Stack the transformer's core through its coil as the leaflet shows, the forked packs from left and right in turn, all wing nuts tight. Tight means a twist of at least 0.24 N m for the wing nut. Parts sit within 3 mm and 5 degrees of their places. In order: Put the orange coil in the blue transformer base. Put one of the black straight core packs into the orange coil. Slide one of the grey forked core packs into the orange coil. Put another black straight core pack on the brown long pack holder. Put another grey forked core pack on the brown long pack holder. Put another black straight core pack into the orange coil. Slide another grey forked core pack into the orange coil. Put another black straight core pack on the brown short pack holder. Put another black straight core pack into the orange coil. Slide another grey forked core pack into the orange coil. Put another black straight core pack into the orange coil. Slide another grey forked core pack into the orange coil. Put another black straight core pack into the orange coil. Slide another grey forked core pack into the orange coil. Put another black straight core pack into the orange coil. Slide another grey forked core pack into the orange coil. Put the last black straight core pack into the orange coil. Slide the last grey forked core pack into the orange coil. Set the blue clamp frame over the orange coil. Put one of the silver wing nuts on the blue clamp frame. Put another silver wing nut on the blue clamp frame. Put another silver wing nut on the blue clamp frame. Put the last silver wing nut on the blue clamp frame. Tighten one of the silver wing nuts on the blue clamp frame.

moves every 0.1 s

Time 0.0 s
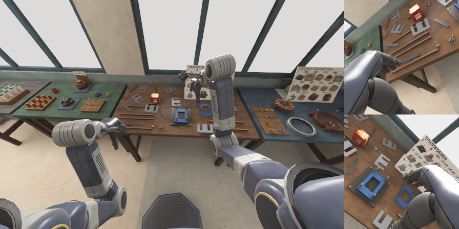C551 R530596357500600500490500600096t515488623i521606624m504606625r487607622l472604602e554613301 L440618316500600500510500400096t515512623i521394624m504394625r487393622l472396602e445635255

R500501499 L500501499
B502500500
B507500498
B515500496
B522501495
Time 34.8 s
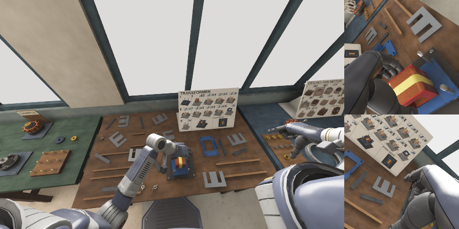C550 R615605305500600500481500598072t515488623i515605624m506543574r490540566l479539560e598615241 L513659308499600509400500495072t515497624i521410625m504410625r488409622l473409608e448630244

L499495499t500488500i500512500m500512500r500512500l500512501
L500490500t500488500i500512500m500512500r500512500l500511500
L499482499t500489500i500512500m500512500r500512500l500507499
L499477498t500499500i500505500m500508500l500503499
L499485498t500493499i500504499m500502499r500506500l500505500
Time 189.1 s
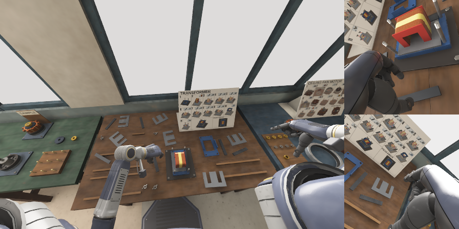C550 R616601305500600500481500598072t515488623i515605624m506543574r490540566l479539560e602612242 L478666309500600500414500449024t515480624i515426625m507457574r490460566l479461559e444630224

L496500500500510500500
L497500500500506500500
L498501500
hold
hold
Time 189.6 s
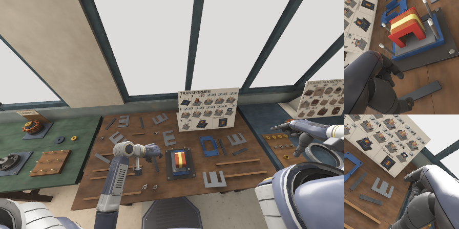C550 R615601305500600500481500598072t515488623i515605624m506543574r490540566l479539560e602612242 L477666309500600500409500458024t515480624i515426625m507457574r490460566l479461559e446630227

hold
Lt500503501i499496501
Lt500512502i499486502
Lt500523501i500476500
Lt500527498i500475497
Lt500520497i501483497
hold
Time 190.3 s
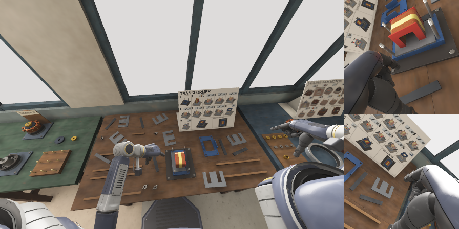C550 R616601305500600500481500598072t515488623i515605624m506543574r490540566l479539560e602612242 L477666309500600500409500458067t515508624i515397625m507457574r490460566l479461559e446630227

hold
hold
L499503498500501500500t500498501i500503501
L498505498500502500500t500489501i500511501
L498507498500503500500t500484501i499512501
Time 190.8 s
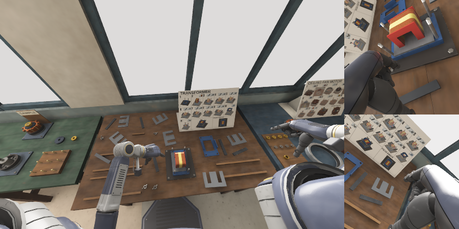C550 R616601305500600500481500598072t515488623i515605624m506543574r490540566l479539560e602612242 L477667309500600500409500459066t515510624i515401626m507457574r490460566l479461559e446630227

L497507499500504500500t500487501i499511497
L497508499500504500500i500509490
L497508498500503500500t500499497i501512482
L497508498500502500500t500495492i501510485
L498509499501502500500t500490484i501510492
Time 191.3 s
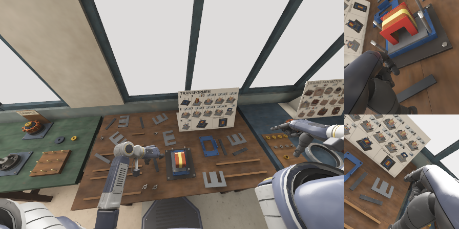C550 R615601305500600500481500598072t515488623i515605624m506543574r490540566l479539560e602612242 L476670308500600499406499465040t515494623i516422609m507457574r490460566l479461559e446630228

L499509500t501490484i502509498
L499509499t501489489i501505500
L499509499t501490496i500503500
L499509499t500499500i500502499
L499508499t500499499i501506498m500500499r500500499l500500499
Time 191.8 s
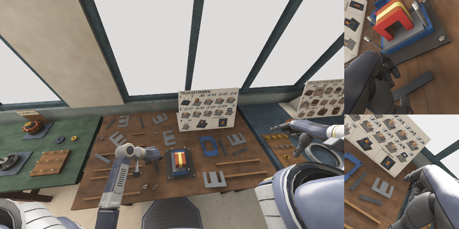C550 R616601305500600500481500598072t515488623i515605624m506543574r490540566l479539560e602612242 L476675309500600500406500466020t516479607i517430608m507457574r490460566l479461559e446630227

L499508499t500498499i500501500m500500501r499500500l500501500
L499506499
L499504499t500498500r500500501l500500501
Lt500498499i500502499m500500499r500500499l500499499
Lt501498500i500499500m499500500r501500500l500499500
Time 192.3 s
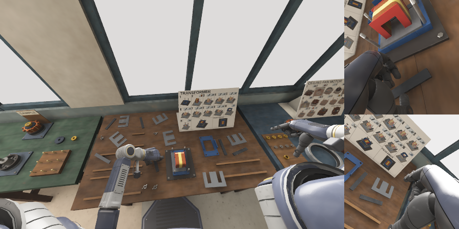C550 R616601305500600500481500598072t515488623i515605624m506543574r490540566l479539560e602612242 L476678308500600500406500466017t516476606i517433607m507457574r490460566l478461559e446630227

hold
Lr500500501l500500501
hold
L500502500
L500504500
L500505499500500499500
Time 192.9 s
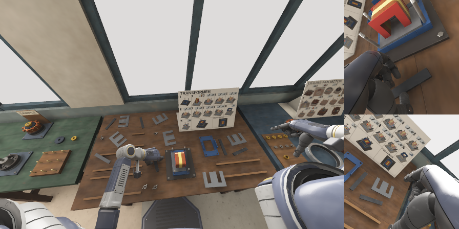C550 R616601305500600500481500598072t515488623i515605624m506543574r490540566l479539560e602612242 L476678309500600500406500466016t517475606i517431607m506457574r490460566l478460560e446630227

L499506499
L499506499
L500505500
L500504500
L499503499
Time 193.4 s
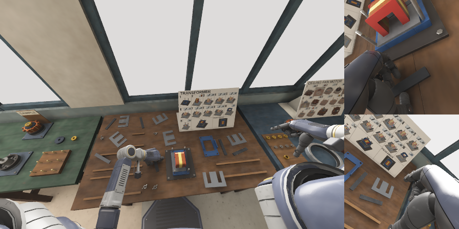C550 R616601305500600500481500598072t515488623i515605624m506543574r490540566l479539560e602612242 L476681309500600500406500466016t517475606i517431607m506457574r490460566l478460560e446630227

L499502499
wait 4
L499502499
hold
L499503499
hold
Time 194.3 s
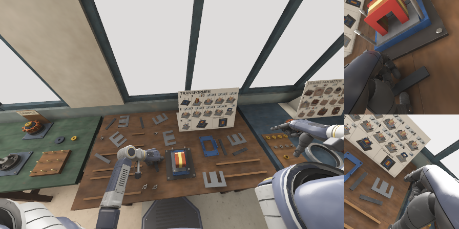C550 R616601305500600500481500598072t515488623i515605624m506543574r490540566l479539560e602612242 L476681309500600500406500466016t517475606i517431607m506457574r490460566l478460560e446630227

L499503499
hold
Li500500501
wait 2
Lt500495500i500504501
L499502499
Li500504500
Li500505500
Lt500504500
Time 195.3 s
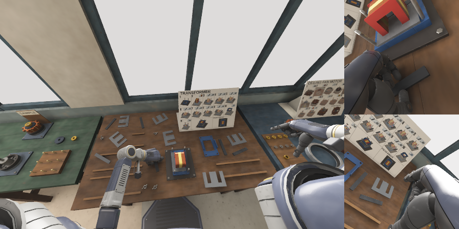C550 R615601305500600500481500598072t515488623i515605624m506543574r490540566l479539560e601612242 L476681309501600500406501466009t517470606i518435607m506457574r490460566l478460560e446630227

Li501504500
Li501504500
Li501504501
Li500504501
L499501499i500504501
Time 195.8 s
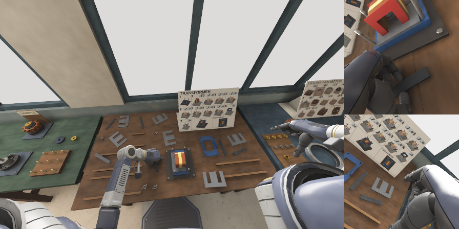C550 R615601305500600500481500598072t515488623i515605624m506543574r490540566l479539560e601612242 L476681309501600500406500466011t517474606i519440608m506457574r490460566l478460560e446630227

L499500499i500505500
L498499499i500505500
L498496499t500499500i500501499
L499493499t500496499i500502498m500500499r500500498l501500499
L500492499t500494499i501503498m501500497r500500497l501500497
